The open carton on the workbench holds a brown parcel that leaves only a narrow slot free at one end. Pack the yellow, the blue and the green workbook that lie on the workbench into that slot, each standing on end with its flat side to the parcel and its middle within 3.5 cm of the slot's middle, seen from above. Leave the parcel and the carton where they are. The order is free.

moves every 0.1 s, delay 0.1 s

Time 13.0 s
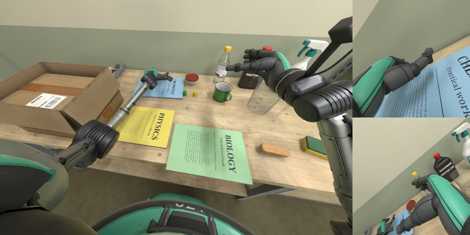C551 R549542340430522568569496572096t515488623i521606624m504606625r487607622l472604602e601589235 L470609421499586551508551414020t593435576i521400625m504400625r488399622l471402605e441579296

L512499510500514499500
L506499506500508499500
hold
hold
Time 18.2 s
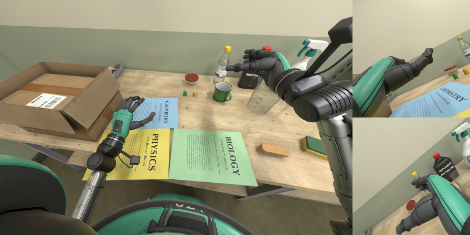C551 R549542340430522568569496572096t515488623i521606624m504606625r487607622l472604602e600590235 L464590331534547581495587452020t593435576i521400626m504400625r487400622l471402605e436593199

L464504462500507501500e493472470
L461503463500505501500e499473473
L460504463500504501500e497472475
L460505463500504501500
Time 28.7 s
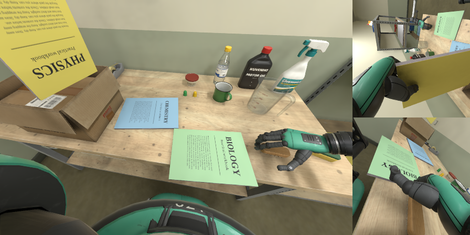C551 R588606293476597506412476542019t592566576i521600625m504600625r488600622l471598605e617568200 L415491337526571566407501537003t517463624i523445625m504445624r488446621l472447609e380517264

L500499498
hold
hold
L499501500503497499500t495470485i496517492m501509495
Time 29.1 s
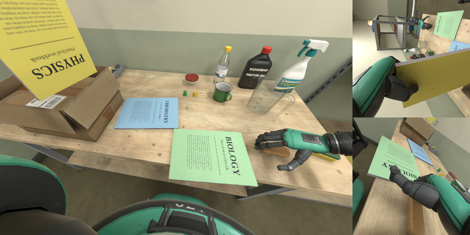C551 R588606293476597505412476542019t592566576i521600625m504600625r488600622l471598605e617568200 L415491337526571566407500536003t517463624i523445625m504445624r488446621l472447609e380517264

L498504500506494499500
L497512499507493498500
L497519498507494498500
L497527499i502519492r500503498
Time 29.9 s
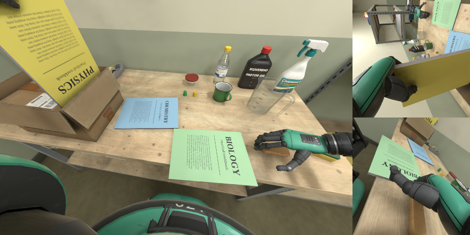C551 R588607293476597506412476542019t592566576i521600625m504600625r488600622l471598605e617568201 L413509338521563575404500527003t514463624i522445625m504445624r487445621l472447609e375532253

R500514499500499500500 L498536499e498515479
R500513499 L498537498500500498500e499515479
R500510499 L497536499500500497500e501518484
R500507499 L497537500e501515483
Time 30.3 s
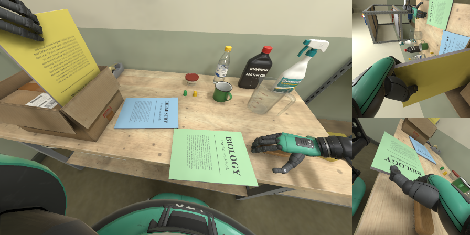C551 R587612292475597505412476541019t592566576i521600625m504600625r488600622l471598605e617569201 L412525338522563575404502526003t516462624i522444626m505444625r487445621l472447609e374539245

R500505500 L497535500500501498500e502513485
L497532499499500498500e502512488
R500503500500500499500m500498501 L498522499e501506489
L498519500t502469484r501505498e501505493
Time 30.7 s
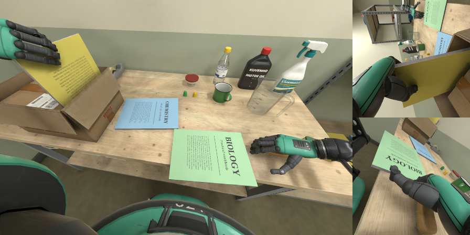C551 R588614293475597506412475541020t592566576i521600625m504601625r488600622l471598605e616570201 L411539338524562575404505526003t516462624i522444626m505444625r487445621l472447609e375546239

Rm499497502 L499512500
Rm499496502 L499508501
Rm499496502 L499507500
Rm498496502 L499502500
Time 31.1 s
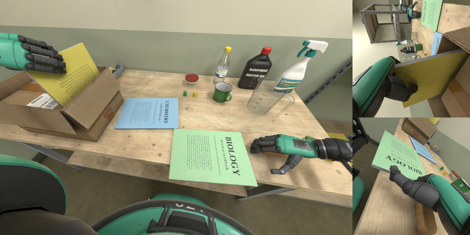C551 R588614293475597507412474540019t592566576i521600625m504600626r488600622l471598605e616570201 L410545338524562574404505526003t516462623i522444626m505444625r487445621l472447609e375548237

Rm498496501
hold
Rm499496499
L501501501t500476490i498514494m500506497r501503499
R498502500m500496499 Lt500492497i499505498m500502499r500501500
R494501500 L501500500t500501500i500499500m500499500r500499500l500499500
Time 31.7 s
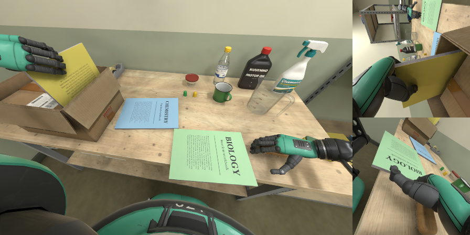C551 R587614293475597507412474540019t592566576i521600625m503600625r488600622l471598605e616570201 L410546338524562575404505526003t516462624i522444626m505445625r488446621l472447609e376548236

R487500500499500500500m501497501 L500496499t500501500i500499500m500499500r500499500l500498500
R480500500m502500502 L498491497t500501500i500498500m500498500r500498500l500497500
R474501501500499501500m503502502 L497486493t500501500i500498500m500497500r500497500l500497500
R470502501500498502500m503503502 L496482490t500504500i500495500m500495500r500495500l500494500
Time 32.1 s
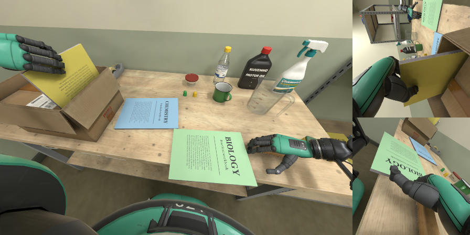C551 R582614293475596507412474541017t592566576i521599626m504597625r488600622l471598605e615571200 L410544337524562575404505527008t516465624i522442626m505443625r488444621l472445609e375548236

R468503501500498502500i501503499m502505501 L496479489t499504500i499496500r500495500l500494500
R467503502501499502500i501505499m500505500 L495475488t499503500l500493500
R467502502501499502500i501506499m497503499 L496471486r500498501
R467502502501498502500i501506498m495499498e499505506 L497469484m499500500
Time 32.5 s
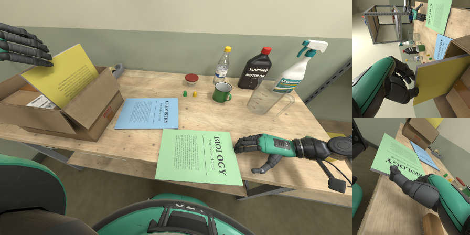C551 R570614294472596507412471539020t592566576i521599625m506603626r488600622l471598605e614573202 L408535333524562575404505526016t515469624i522438626m505438625r488439621l472438609e375548237

R470501502501498502500i501503499m495497499 L498471485
R474501501501499502500i500505498m498494499 L499477489
R480501501501499502500i500501499m501492500 L499488494
R486501501i499499500m504492501 L499496498
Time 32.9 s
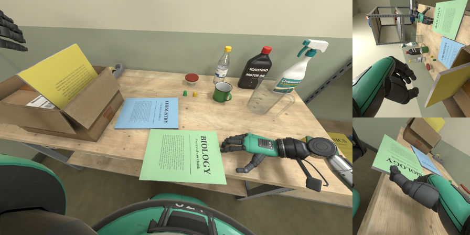C551 R557615294469595508413468537021t592566576i522603625m501601624r487600622l471598605e613576204 L407523327524562575404505526017t515469624i521437626m504438625r487437622l472435609e375546238

R492501500500500501500i499495500m507494502
Ri499494502m507497503
Ri500494502m506499503
Ri500499501m502502502
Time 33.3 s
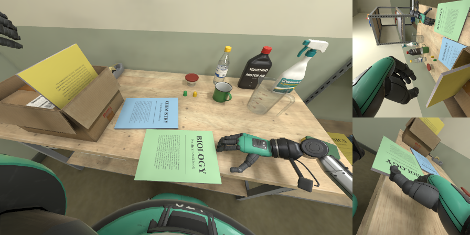C551 R554615295467594509413466536017t592566576i520599625m507596625r487600622l471598605e612577204 L407523326524562574404505526017t515469624i521437626m504438625r487437622l472435609e375546239

R499502499i500502500m498506501 L500500498500501499500t500503500i500497499m500496500r500496500l500497500
R492503500499499500500i500503499m493509498 L497501488499500495500t500509500i500491499m500491500r500491500l500491500e501504489
R484502502m492509497 L493502475497499491500t500511501i500489500m500488501r500490500l501489500e504513481
R476501503500499501500i501504499m492505496 L489505464496499486500r500492500l500491500e508523475
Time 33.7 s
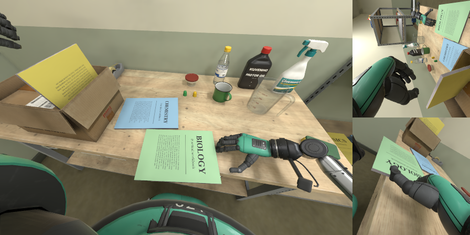C551 R552615295466594509413465536019t592566576i520597626m506602627r487600622l471598605e612577205 L406522324526562574404508527023t515472624i521434625m504434625r487433622l472432609e375547237

R471500504501499501500i502506498m498498498 L488509458495500483500t500504500m500496500e512528471
R468501504501499502500i502507498m503494500 L489519460494499482500e516531467
R468501505501499502500i502506498m504494502 L492526467494499482500
R468501504501499502500i501504499m503496502 L495533476493499482500
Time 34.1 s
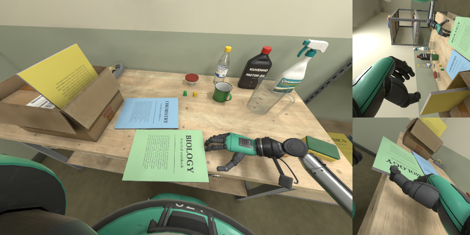C551 R541615296464593509414464535021t592566576i522601625m501604623r487600622l471598605e609582209 L403527308538560571408531524039t515480624i521426626m504426625r487426622l472423609e380558225

R468501504501499502500i500500501m502498502 L498538481493499483500
R468501504501499503500i498495502m503497502 L501544485494498484500
R469502504501499502500i497493502m503496502 L504547488494498484500
R473502504501499502500i497492501m502496501 L507549489493497483500
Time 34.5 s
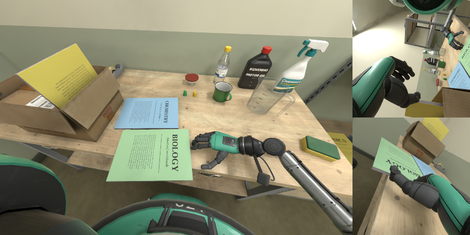C551 R527615298461592509414460533020t592566576i522601626m504601626r487600622l471598605e604588214 L402542299551555567418554518040t515480624i521426626m504426625r487426622l472423609e390570213

R478502503i499497500m500496500 L509550490493497483500
R484502502500499501500i501503498m498498499 L510550490494496484500
R490502501i504509498m496500499 L512549490494496484500
R498499501i506513497m495503498 L513549490494496483500
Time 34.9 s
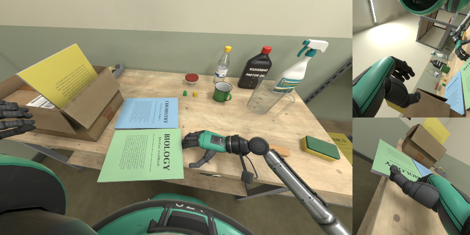C551 R518615300458590510415457531014t592566576i519593626m505597626r487600622l471598605e600592218 L406563295560547565433574509040t515480624i521426626m504426625r487426622l472423609e403579203

R505495501i507513497m496505499 L514550491494495483500
R511489502m499504500 L514550492494495484500
R515485502i499501500m502501501 L514548493495495484500e521502488
R515485502i496494502m503499501 L514547494495494484500e516500490
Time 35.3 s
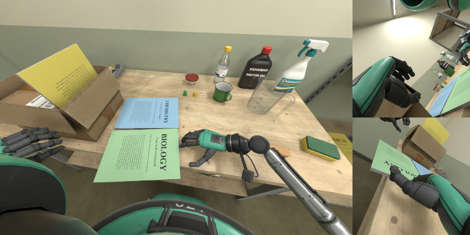C551 R519613300458590510415458531024t592566576i526608623m501602624r487600622l471598605e601591218 L412583291566536566454589498040t515480624i521426626m504426625r487426622l472423609e417585197

R512488502i495493502m502498500 L513547495495494485500e509497492
R507493502i497494501m501499500 L512542496495495487500e500495494
Ri499497501 L510535497496496489500e494494497
L507528497497497491500e493496499
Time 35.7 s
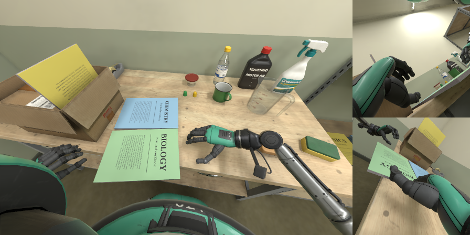C551 R524609301458590510415458531020t592566576i521601625m503600625r487600622l471598605e603589219 L418602289568525569476596489040t515480624i521426626m504426625r487426622l472423609e421584194

L505520498498497494500e497500501
L503511499499498497500
hold
hold
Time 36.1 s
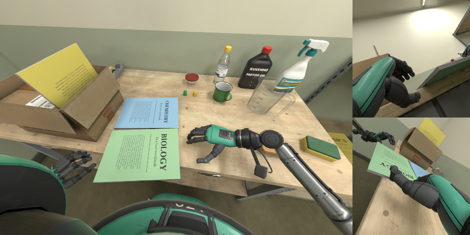C551 R524608301459591509415458531019t592566576i521600626m504600625r487600622l471598605e604589219 L420611288567520571486598485040t515480624i521426626m504426625r487426622l472423609e420583194

hold
L508500501e497496498
L517501503e496493496
L525501504e498493495
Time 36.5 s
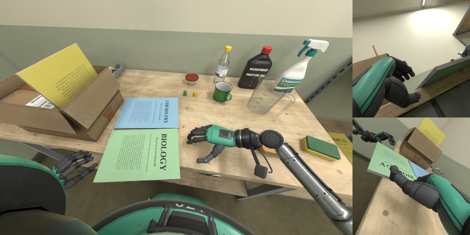C551 R524608301459591509415458531019t592566576i521600626m504600625r487600622l471598605e604589219 L422611289567520571486598485040t515480624i521426626m504426625r487426622l472423609e420583193

L528501504e497493495
L527501504e499495495
L524501503e504499496
L518501503e506502498
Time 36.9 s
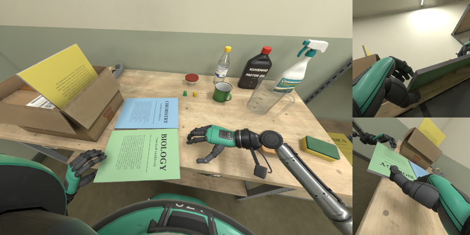C551 R524609301459591509415458531019t592566576i521600626m504600625r487600622l471598605e603589219 L433612290567520571486598485040t515480624i521426626m504426625r487426622l472423609e419580192

L512500502e505501499
L506499502
L502499501
hold
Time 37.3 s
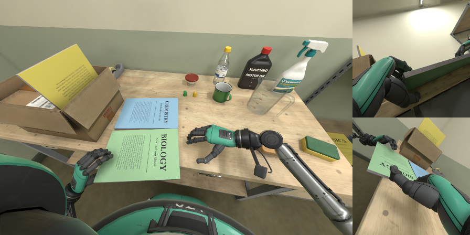C551 R524609301459591509415458531019t592566576i521600626m504600625r487600622l471598605e603589219 L438612291567520571486598485040t515480624i521426626m504426625r487426622l472423609e421581191

L500500500
Lt500496500i500503500m500503500r500504500l500502500
Lt500494500i500505500m500505500r500506500l500504500
Li500506500r500506500
Lt500496500i500506500m500505500r500506500l500504500
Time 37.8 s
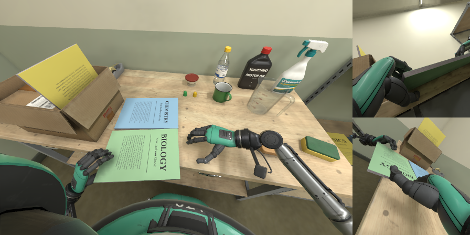C551 R524609301459591509415458531019t592566576i521600626m504600625r487600622l471598605e603589219 L438612291567520571486598485032t515476624i521430626m504429625r487430622l472426609e421581191

Lt500496500i500506500m500505500r500506500l500505500
Lt500496500i500506500m500505500r500506500l500505500
Lt500496500i500506500m500505500r500506500l500505500
Lt500496500i500506500m500505500r500506500l500506500
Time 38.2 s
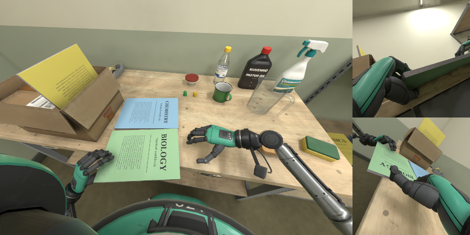C551 R524609301459591509415458531019t592566576i521600626m504600625r487600622l471598605e603589219 L438612291567520571486598485021t515472624i521437626m504435625r487437622l472431610e421581191

Lt500496500i500506500m500505500r500506500l500506500
Lt500496500i500506500m500505500r500506499l500506500
Lt500496500i500506500m500505500r500506499l500506500
Lt500496500i499502499m500505500r500501500l501506500
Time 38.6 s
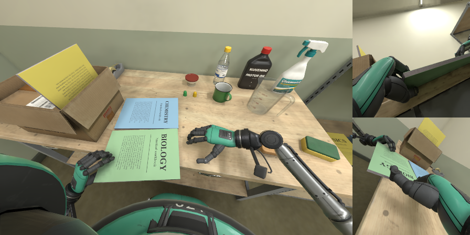C551 R524609301459591509415458531019t592566576i521600626m504600625r487600622l471598605e603589219 L438612291567520571486598485010t515467624i522443626m504441625r487444622l472439610e421581191

Lt499500500m500505500l501506500
Lt500498500i500504499m500501500r500501499l500507500
Lt501486495i500511497m501503498r501503499
Lt503473489i499517494m501506496r501504498
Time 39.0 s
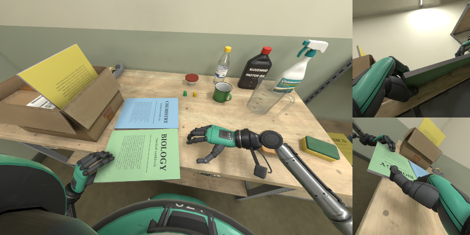C551 R524609301459591509415458531019t592566576i521600626m504600625r487600622l471598605e603589219 L438612291567520571486598486007t515466625i521444626m504444626r487445622l472447610e421581191

L500500500t505465483i498521490m501509495r501505498
L499495501500501502500i497521490m500509495l501503499
L498488502500501505500i498522490
L496478504501502508500
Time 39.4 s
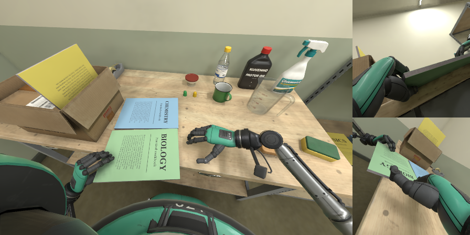C551 R524609301459591509415458531019t592566576i521600626m504600625r487600622l471598605e603589219 L437611292567521571484598486004t515464624i522446626m504445625r488446621l472449609e421581191

L495470505502503511500t504466483i497521491m501508496
L494464506503503513500
L494461507503503514500e492488495
L495460507503504515500e500496497
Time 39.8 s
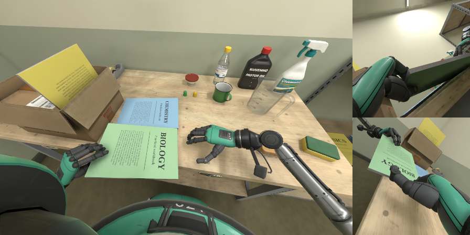C551 R524609301459591509415458531019t592566576i521600626m504600625r487600622l471598605e603589219 L436598294566530569467594490004t516465624i523446626m504446624r488447621l473451609e415575189

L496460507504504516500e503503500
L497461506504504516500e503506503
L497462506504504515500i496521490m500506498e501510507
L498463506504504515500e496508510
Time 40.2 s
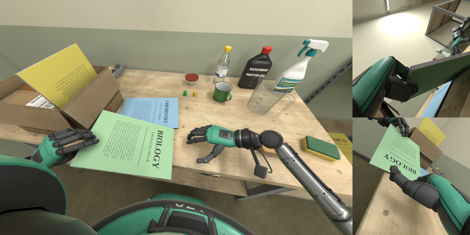C551 R524609301459591509415458531019t592566576i521600626m504600625r487600622l471598605e603589219 L434582296562542567446584497003t516464624i523446626m504446624r488447621l473451609e415574188

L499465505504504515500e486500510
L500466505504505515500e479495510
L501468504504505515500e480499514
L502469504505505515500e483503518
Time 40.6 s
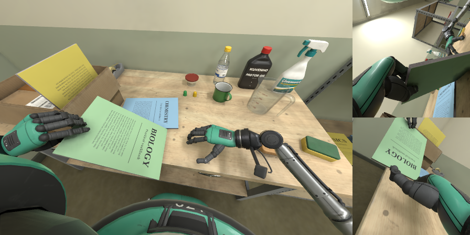C551 R524609301459591509415458531019t592566576i521600626m504600625r487600622l471598605e603589219 L433568299556551565429570506003t516464624i522446626m504446625r488447621l473451609e410575193

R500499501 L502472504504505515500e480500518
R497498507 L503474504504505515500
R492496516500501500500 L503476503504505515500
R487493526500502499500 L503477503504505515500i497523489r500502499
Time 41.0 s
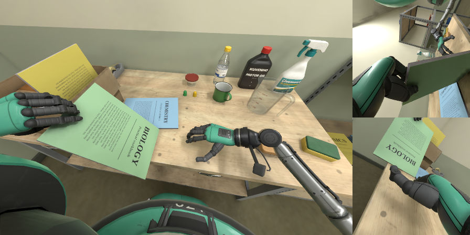C551 R523608303459591510415458531019t592566576i521600626m504600625r487600622l471598605e603589220 L434557300548559565416551515003t516464624i522446627m504446625r488447621l473451609e401574200

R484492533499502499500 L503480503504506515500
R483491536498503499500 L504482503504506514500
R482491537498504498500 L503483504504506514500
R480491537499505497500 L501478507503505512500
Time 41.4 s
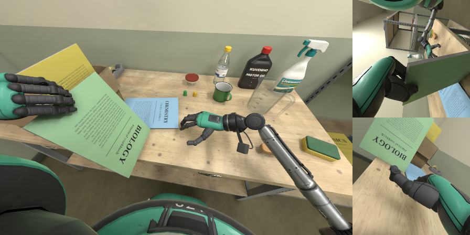C551 R517605317461591509415460535019t592566576i521600626m504600625r487600622l471598605e597592234 L436550301540565564408531525003t516464624i522446627m504446625r488447621l473451609e391568208

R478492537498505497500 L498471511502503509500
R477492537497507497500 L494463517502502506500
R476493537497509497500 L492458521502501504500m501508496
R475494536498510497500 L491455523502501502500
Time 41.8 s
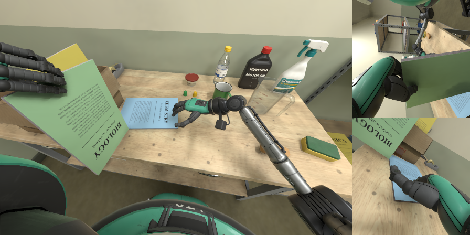C551 R508602333466594508417466544019t592566576i521600626m504600625r487600622l471598605e588592251 L434537307534568564407518530003t516463624i522445627m504445626r487444622l473451609e381560221

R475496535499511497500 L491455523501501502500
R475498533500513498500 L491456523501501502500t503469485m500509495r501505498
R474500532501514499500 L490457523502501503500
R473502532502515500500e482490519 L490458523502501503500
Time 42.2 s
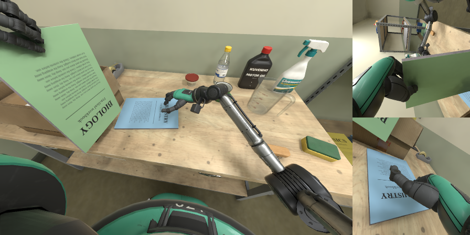C551 R498601347471595511424470558019t592566576i521600626m504600625r488600622l471598605e577589263 L430519317533569564407515532003t516463624i522445627m504445626r488445622l473451609e375546238

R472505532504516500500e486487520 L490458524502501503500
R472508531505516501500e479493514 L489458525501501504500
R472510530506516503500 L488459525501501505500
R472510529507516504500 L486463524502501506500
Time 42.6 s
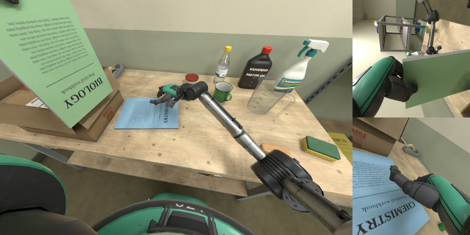C551 R486603361474594521439467572019t592566576i521600626m504600625r488600622l471598605e568585271 L425502327531570564407509535003t516463624i522445627m504445625r488445622l473451609e375532253

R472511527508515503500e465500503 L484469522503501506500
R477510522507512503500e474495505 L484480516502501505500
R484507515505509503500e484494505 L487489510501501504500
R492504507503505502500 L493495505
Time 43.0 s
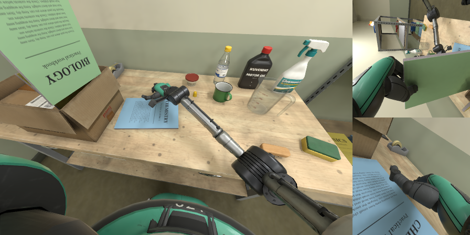C551 R475607373475591534455458579019t592566576i521600626m504600625r488600622l471598605e555584273 L419491336527571565407502537003t516463624i522445627m504445625r488446621l473451609e379519264

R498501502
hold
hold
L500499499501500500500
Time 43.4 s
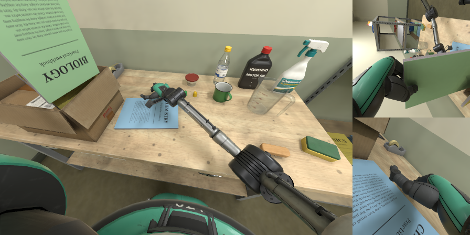C551 R474608374475590536458456579019t592566576i521600626m504600625r488600622l471598605e553583274 L418491337526571565407500537003t516463624i522445627m504445625r488446621l473451609e380517265

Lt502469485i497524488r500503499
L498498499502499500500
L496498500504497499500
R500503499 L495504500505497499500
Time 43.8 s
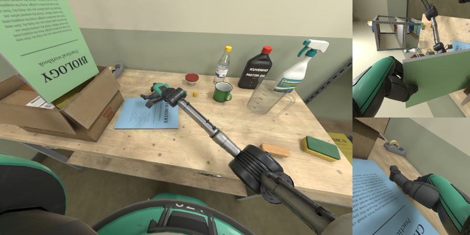C551 R474608374475590536458456579019t592566576i521600626m504600625r488600622l471598605e553583274 L417490337526570567407500536003t516463624i522445627m504445625r488446622l473451609e380518264

R500509499e505498503 L495514500505497499500
R500513499e508496505 L497523500
R502515500e508495504 L499528500
R501514498e506497502 L501531499
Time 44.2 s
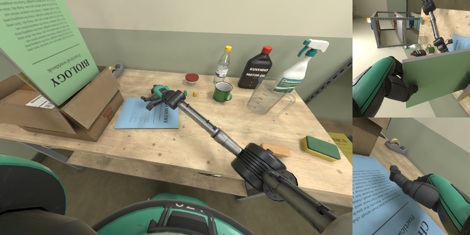C551 R474612374475590536458456579019t592566576i521600626m504600625r488600622l471598605e554582275 L415497338524566572405499533003t516463624i523445626m504445625r487446622l473451609e377523260

R501509496e505499501 L502532498
R501505490e508502498 L502532498501499500500
R500501483500501500500e510505495 L502532498502497502500
R498500475e510511490 L503532498502494505500
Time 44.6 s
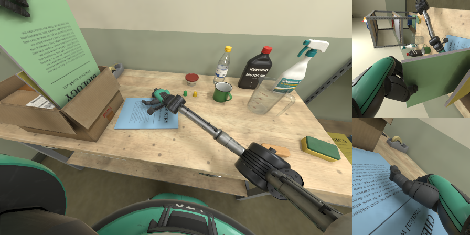C551 R474616371475590536458456579019t592566576i521600626m504600625r488600622l471598605e557582275 L416512338523565572405499531003t516463624i523445626m504445625r487446622l473451609e375532253

R498500469499502499500e509515485 L504532498502492507500
R497500464i500498500 L504532497502492507500
R497499462499502499500i500496500 L503530497503493506500
R496500462i500495500 L502528498502495504500
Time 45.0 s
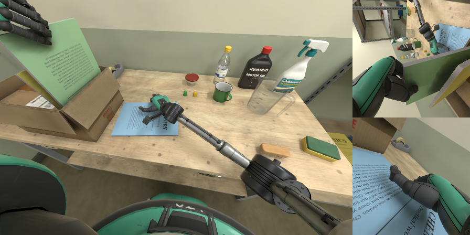C551 R473616358476590536460457581020t592566576i521601625m504600625r488600622l471598605e561588269 L416526337509564576403489521003t516464624i522445626m504446625r488447621l473451609e374539246

R496500463499502500500i500495501 L502525499
R496500464499502500500 L501522499500499501500
R497500466499502499500i500494502 L500520499
R497500471i501494502e504507489 L500516499
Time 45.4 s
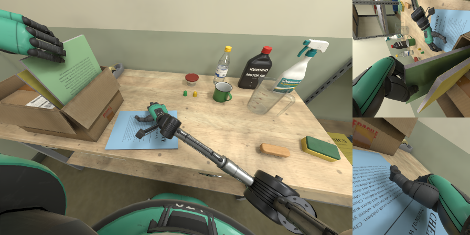C551 R472615343478590536462458582019t592566576i521599625m504600625r488600622l471598605e563594260 L417537337505564577402486517003t517464624i522445626m504446625r488448621l473451609e375544240

R498500479499501499500e503504493 L500512498
R499501488i501496501 L500509499
R500501495i501499500 L500507500
Ri501502500 L500505500t500468484r500501500
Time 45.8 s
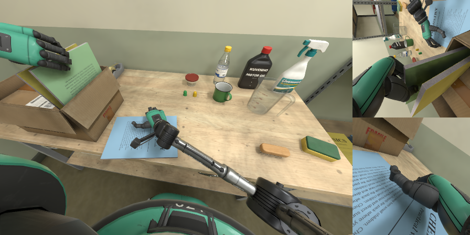C551 R471615335479591536463458583018t592566576i521597626m504600625r488600622l471598605e564597256 L417542337505564577402486517003t517464624i522446626m504446625r488448621l473451609e375546237

Ri501503499
Ri500502499
hold
Ri499500500
R500500497500499500500i499499501m501499501 L500501500t500483494i498513495m500504498
